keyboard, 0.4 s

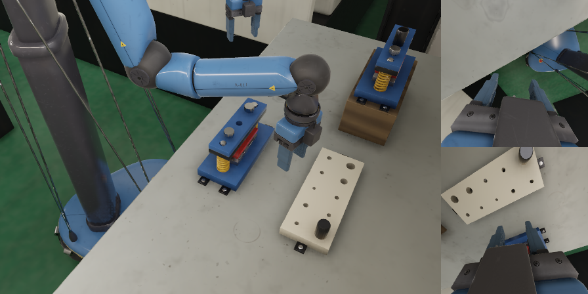R 161 657 588, -1 100 1, -70 0 -71, 46. L 69 641 1074, 0 100 0, -94 0 -34, 68. Base. Camera 789, 0 73 69, 100 0 0

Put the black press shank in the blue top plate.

R> d34 f19 s70 q45
